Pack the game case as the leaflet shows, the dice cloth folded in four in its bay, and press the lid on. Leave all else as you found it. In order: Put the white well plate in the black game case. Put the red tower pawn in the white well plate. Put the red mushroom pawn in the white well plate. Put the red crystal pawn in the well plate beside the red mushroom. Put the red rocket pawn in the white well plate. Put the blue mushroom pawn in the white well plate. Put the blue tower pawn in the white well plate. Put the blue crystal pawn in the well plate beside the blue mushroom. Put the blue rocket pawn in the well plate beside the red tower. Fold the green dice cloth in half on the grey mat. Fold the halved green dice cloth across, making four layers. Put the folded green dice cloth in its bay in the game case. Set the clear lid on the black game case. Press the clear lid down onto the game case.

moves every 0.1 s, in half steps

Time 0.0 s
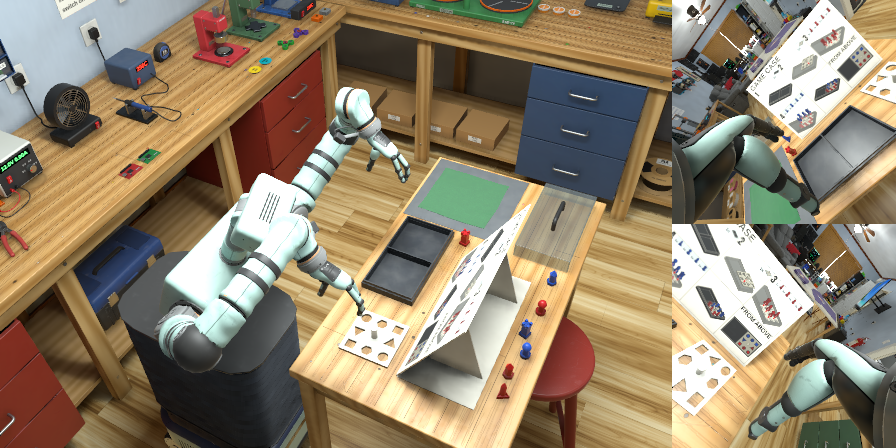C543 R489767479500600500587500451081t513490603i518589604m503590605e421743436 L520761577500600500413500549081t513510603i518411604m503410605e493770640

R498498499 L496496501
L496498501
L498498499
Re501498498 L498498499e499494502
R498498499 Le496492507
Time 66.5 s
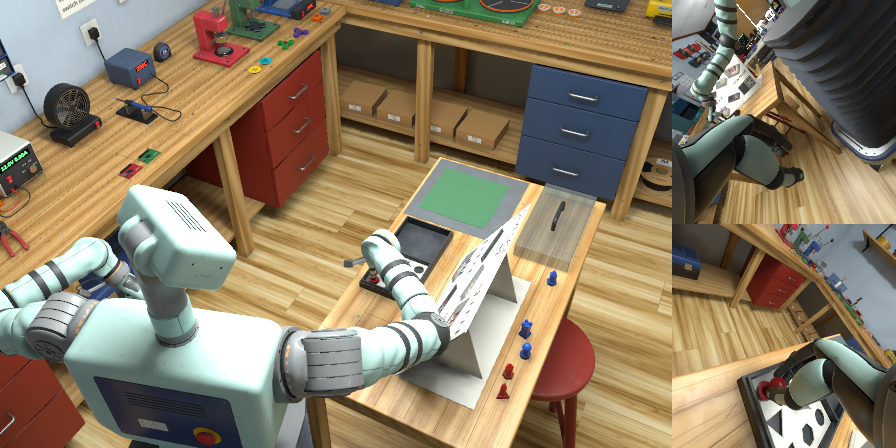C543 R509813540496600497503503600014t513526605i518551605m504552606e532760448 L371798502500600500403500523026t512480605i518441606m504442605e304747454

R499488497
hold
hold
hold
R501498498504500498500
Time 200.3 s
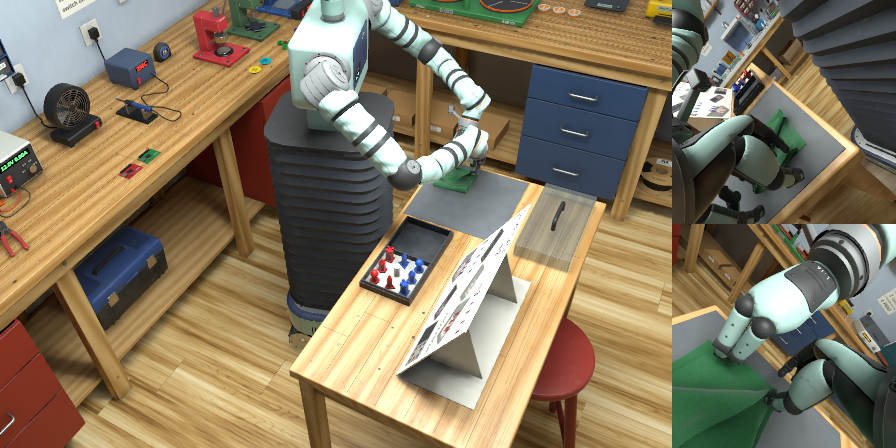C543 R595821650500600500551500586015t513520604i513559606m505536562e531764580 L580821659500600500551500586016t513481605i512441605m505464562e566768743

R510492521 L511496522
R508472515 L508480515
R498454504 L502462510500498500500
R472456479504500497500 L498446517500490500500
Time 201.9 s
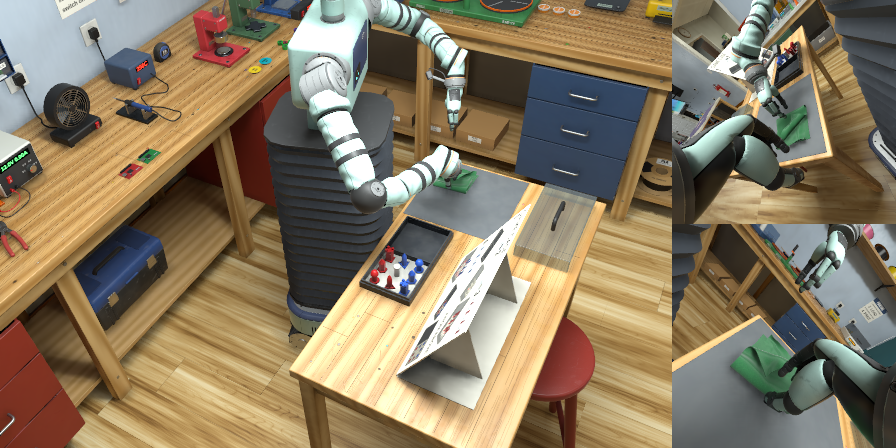C543 R573817632506599509551489585015t513520604i513559606m505536562e507762559 L578798679500600500500500600015t513481605i512441605m505464562e560758772

hold
R495494509503496499500t500495500i500506500
R493486523506490496500t500491500i500510500
R489486535510486494500
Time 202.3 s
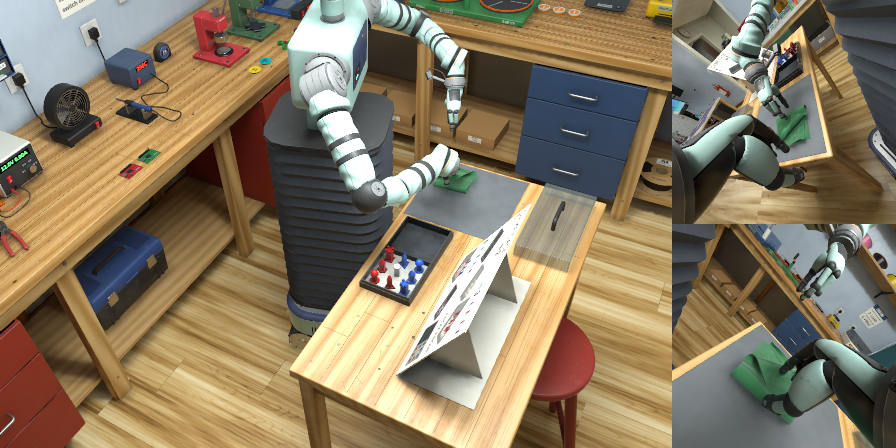C543 R572816635507599513547485587024t513515604i513565606m505537562e508763559 L578798679500600500500500600015t513481605i512441605m505464562e560758772

R489492539513484493500
R487496538514484494500e499518515
R489498535512486495500
R492498525507490495500t500499500
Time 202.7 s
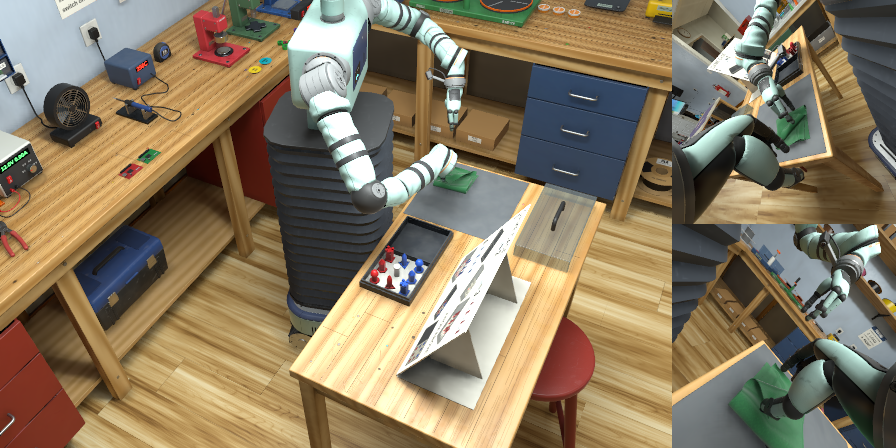C543 R570816643509597523536475590029t513511604i513568606m505537562e508766562 L577798679500600500500500600015t513481605i512441605m505464562e560758772

hold
hold
R498498499
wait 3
R496498498
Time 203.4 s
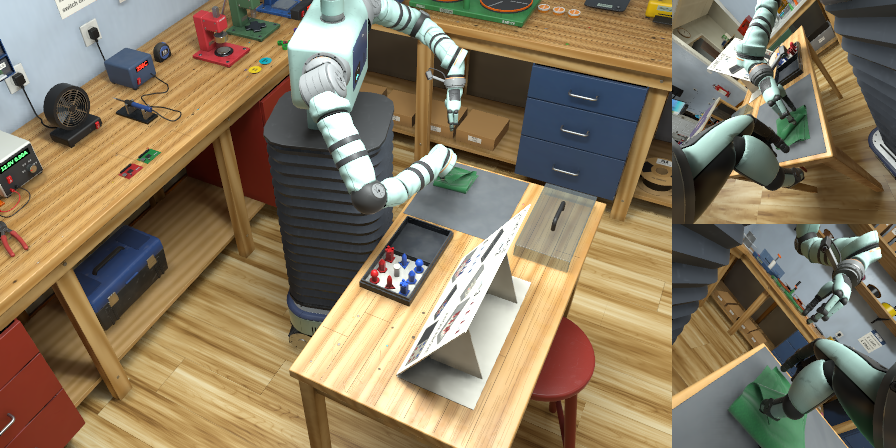C543 R570816644510597524535474590029t513511604i513568606m505537562e508766562 L577798679500600500500500600015t513481605i512441605m505464562e560758772

hold
hold
hold
R499506502 L499488520
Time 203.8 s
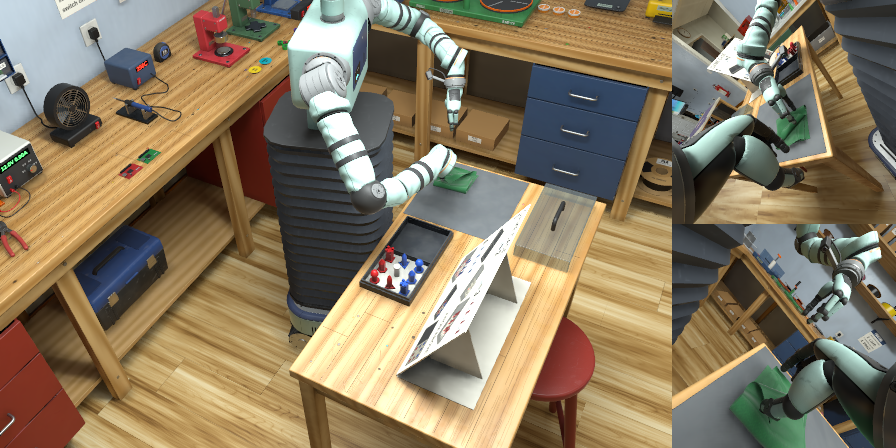C543 R569816644510597524535474590029t513511604i513568606m505537562e507766562 L577798680500600500500500600015t513481605i512441605m505464562e560758772

R500512504 L498478539
R500512504 L498472548
R498510504 L499472551
R499504506 L500476545
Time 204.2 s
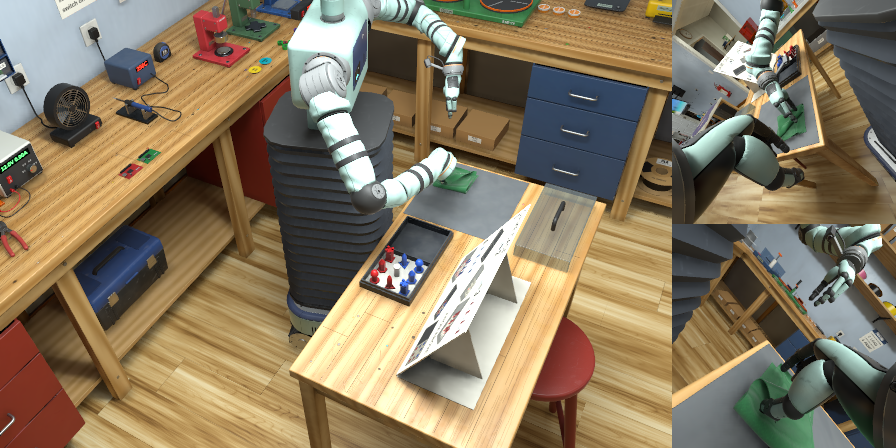C543 R570819644509597524535474590029t513511604i513568606m505537562e507768564 L577793689500600500500500600015t513481605i512441605m505464562e556751781

R504500511 L498480535
R505498516 L497488519
R505498521
R507498526
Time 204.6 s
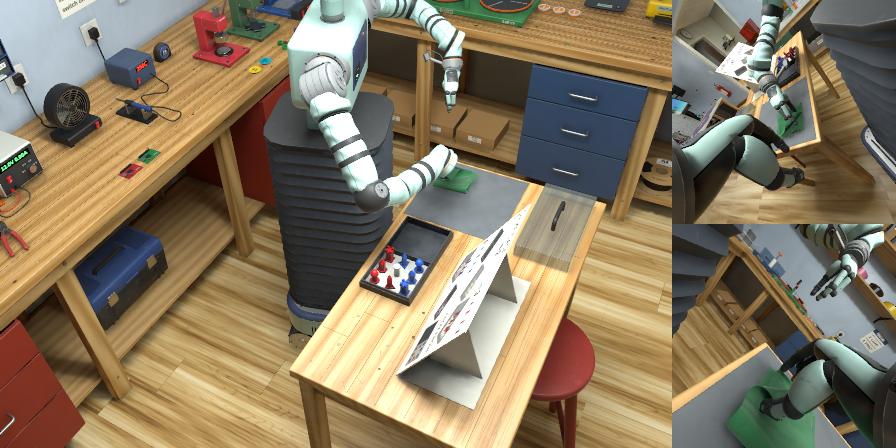C543 R571819648510597524535474590029t513511604i513568606m505537562e510769566 L577791694500600500500500600015t513481605i512441605m505464562e554747785

R509496527
R508496529
R507496530
R507496530
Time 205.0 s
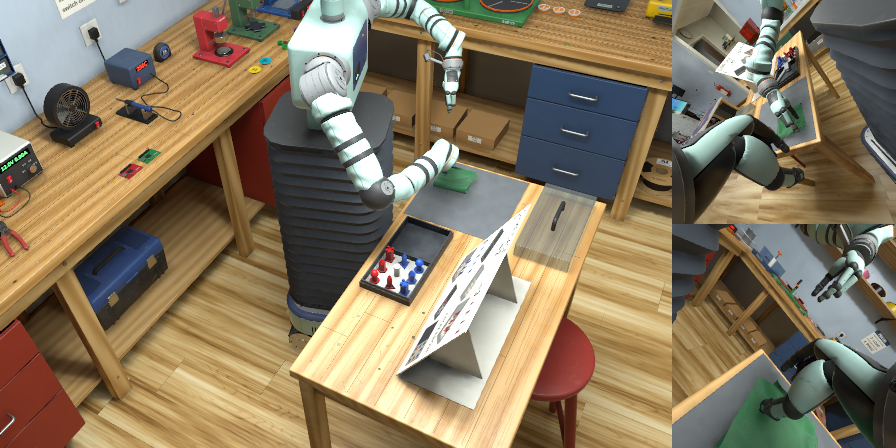C543 R573819655509597524535475590029t513511604i513568606m505537562e513771571 L577791694500600500500500600015t513481605i512441605m505464562e554747785

R510498530
R510498530
R508496529
R508496529
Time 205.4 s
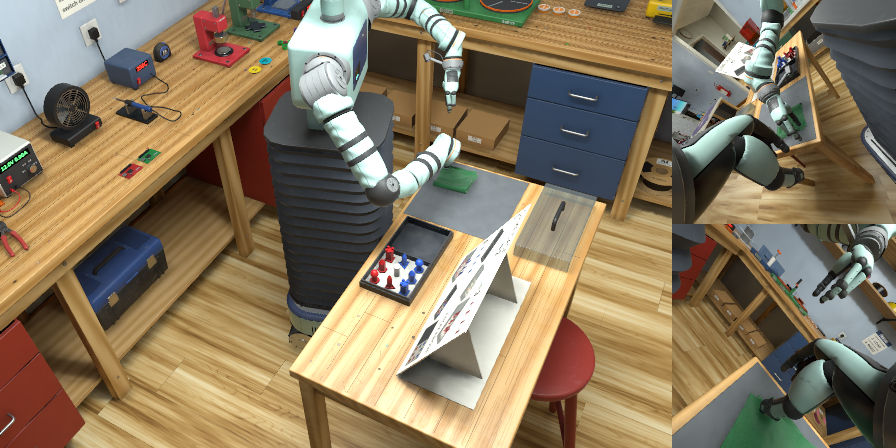C543 R576819662509597524535475590029t513511604i513568606m505537562e517773576 L577791694500600500500500600015t513481605i512441605m505464562e554747785

R506496528
R507498526
R506498523
R503494520
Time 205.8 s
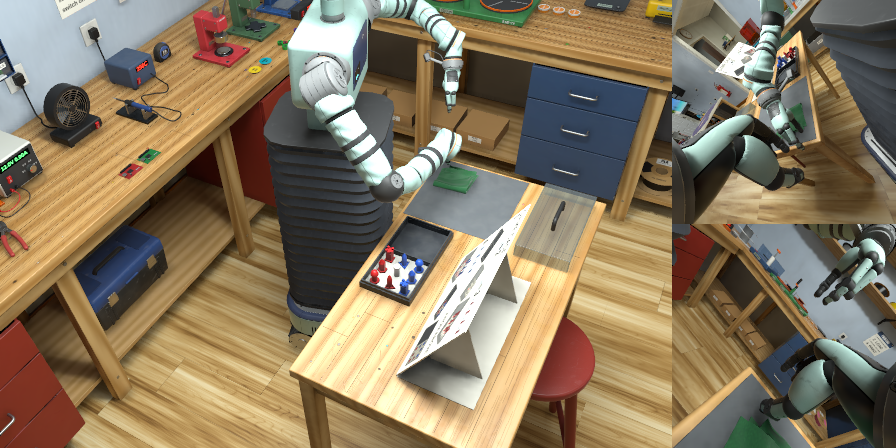C543 R577819668509597524535475590029t513511604i513568606m505537562e520774580 L577791694500600500500500600015t513481605i512441605m505464562e554747785

R503488515 L498496499
R502478510
R499470497
R493472474499502502500
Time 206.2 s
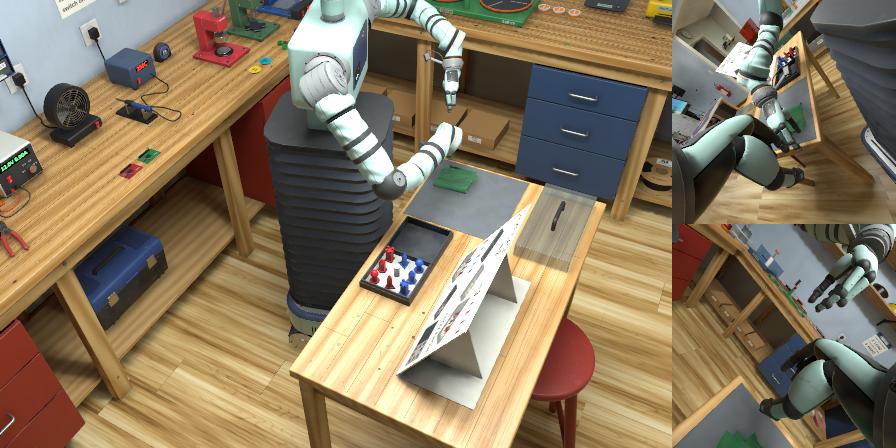C543 R578815669509597523535475590029t513511604i513568606m505537562e522773581 L577791694500600500500500600015t513481605i512441605m505464562e555747785

R489478452496506503500
R485480432494510504500
R484482418491512504500
R484488413490512506500e464476448
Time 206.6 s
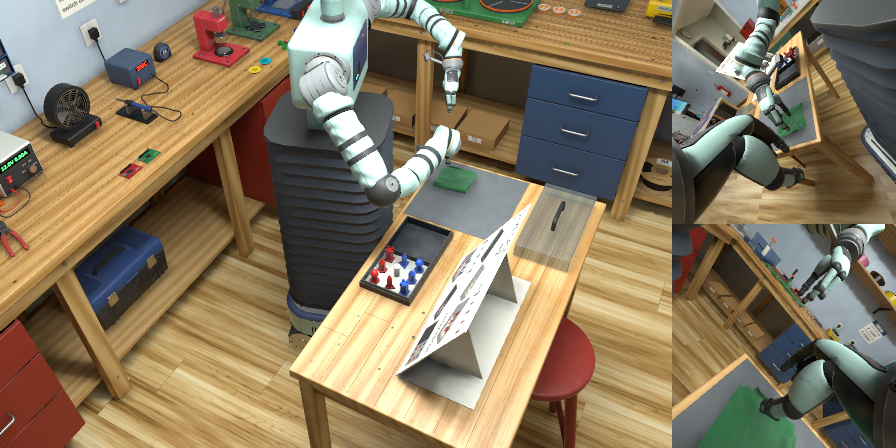C543 R575811652508598517543481588029t513511604i513568606m505537562e517768570 L577791694500600500500500600015t513481605i512441605m505464562e554747785

R484496413490512506500
R484504416491510504500
R488508422491510504500
R491516444
